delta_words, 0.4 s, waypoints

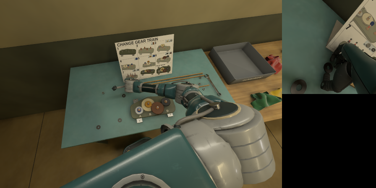R -101 767 438, 0 100 1, -19 -1 98, 20, tips 17 22 107, 17 71 108, 6 43 74, -10 40 66, -21 39 60. Base. Camera 1615, 0 90 44, 100 0 0

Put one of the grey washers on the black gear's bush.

R right 1 down 2 close 8t500506499i500495500m500500500r500500500l500499499 B500500500
